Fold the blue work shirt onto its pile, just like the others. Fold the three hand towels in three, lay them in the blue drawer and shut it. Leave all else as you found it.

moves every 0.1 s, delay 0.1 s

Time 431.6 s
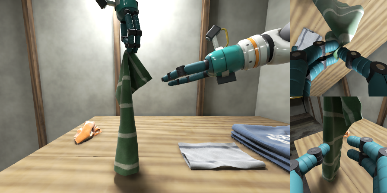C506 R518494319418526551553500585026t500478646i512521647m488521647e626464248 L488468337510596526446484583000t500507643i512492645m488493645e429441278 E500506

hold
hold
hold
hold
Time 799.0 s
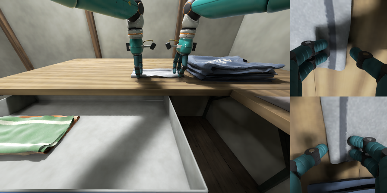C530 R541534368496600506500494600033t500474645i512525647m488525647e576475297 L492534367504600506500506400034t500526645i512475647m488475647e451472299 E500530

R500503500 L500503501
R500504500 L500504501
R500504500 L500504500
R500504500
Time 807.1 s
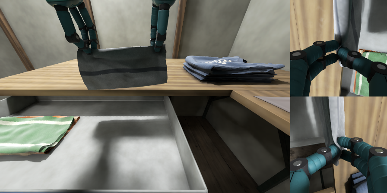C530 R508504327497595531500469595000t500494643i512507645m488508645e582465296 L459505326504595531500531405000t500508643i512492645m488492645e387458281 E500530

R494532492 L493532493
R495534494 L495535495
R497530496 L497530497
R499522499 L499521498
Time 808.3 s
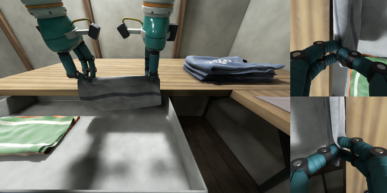C530 R504523323497595531500469595000t500494643i512507645m488508645e580477296 L455524322504595531500531405000t500508643i512492645m488492645e383467277 E500530

hold
R500505499501500500500 L499505498
R499512498 L499511496501500500500
R499517495501500500500 L499516493
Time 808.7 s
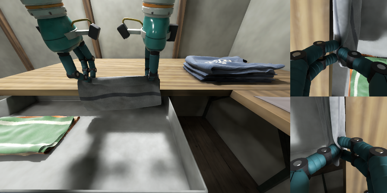C530 R504524323497595531500469595000t500494643i512507645m488508645e580477295 L455524322504595531500531405000t500508643i512492645m488492645e383467277 E500530

R499520493 L500519491501500500500
R499521490501500501500e503510498 L500520490
R500520488 L500519489
R500518486499500500500 L499519486499500500500
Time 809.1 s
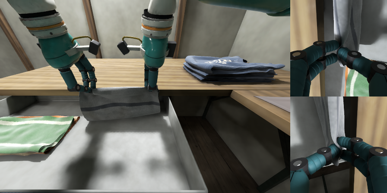C530 R504532320496594533500467595000t500494643i512506645m488508645e580482295 L455532318504595532500532405000t500508643i512492645m488492645e382471276 E500530

R499517484 L499517485
R500518484498500500500 L499517484498500500500
R500517484498500500500 L500516483498500500500
R500516484497500500500 L500516483497500500500
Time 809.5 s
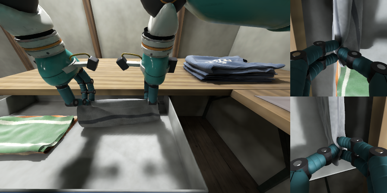C530 R504540313496595531500469595000t500494643i512506645m488508645e581487293 L455540312504595531500531405000t500508643i512492645m488492645e381475274 E500530

R500515484497500500500 L500516483497500500500
R500515483496500500500 L500516482496500500500
R500515482496500500500 L500515482496500500500
R501515482495500500500 L500514483496500500500
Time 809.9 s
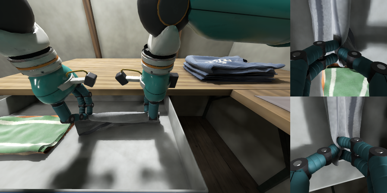C530 R504547306496596526500474596000t500494643i512506645m488508645e581492292 L455547304504596526500526404000t500508643i512492645m488492645e380479272 E500530

R501515482495500500500 L500514482495500500500t500489495
R500514481494500500500 L501514482493500500500
R500512482493500500500e500506497 L500512482493500500500
R500510486494500500500 L500509486494500500500
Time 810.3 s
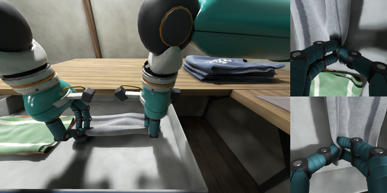C530 R504553297496598519500481598000t500494643i512506645m488508645e581497289 L455553296504598519500519402000t500508643i512492645m488492645e380482271 E500530

R500507491496500500500 L500506490496500500500
R500504495 L500504495
R500501498499500500500 L500501498499500500500
hold
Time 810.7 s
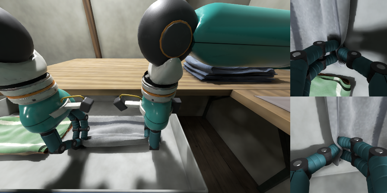C530 R504557293496599513500487599000t500494643i512506645m488508645e581498289 L455556291504599513500513401000t500508644i512492645m488492645e380484271 E500530

hold
hold
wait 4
R500500496t500508496i500494497m500493497 L500500496t500491496i500507497m500506497
R500501492t500502499i500499499m500498499 L500501492t500498499i500501499m500501499
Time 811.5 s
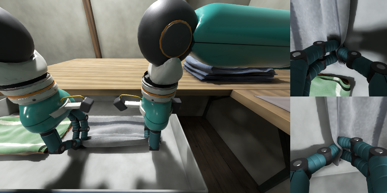C530 R504557292496599512500488599000t500494643i512506645m488508645e581498289 L455556291504599512500512401000t500508644i512492645m488492645e380484271 E500530

R500502489t500487502i500513501m500511501 L500502489t500513501i500488501m500488501
R500501489t500491502i500507501m500506501 L500501489t500508502i500493502m500493502
R500497492t500483502i500515501m500514501 L500497493t500517502i500485502m500485502
R500492497499500500500t500494501i500505501m500505501 L499492497499500500500t500506501i500494501m500494501
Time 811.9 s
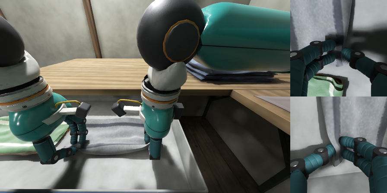C530 R504557288496599512500488599010t500486645i512513646m488514646e581500288 L455557287504599512500512401013t500515644i512485646m488485646e380485270 E500530

R501486500498500500500t500489500i500511500m500511500 L499486500498500500500t500511500i500488500m500488500
R501483501498499500500t500491500i500510500m500510500 L499483501498500500500t500508500
R500488501 L500489501
R500496501m500505500
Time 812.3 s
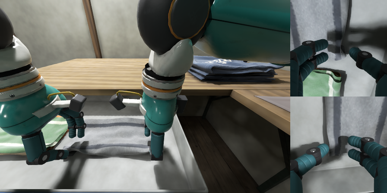C530 R504552288496599510500490599033t500474646i512524646m488524646e581497289 L454551286504599510500510401035t500527645i512474647m488474647e379481270 E500530

L500500500
hold
hold
hold
R500496501 L500496501
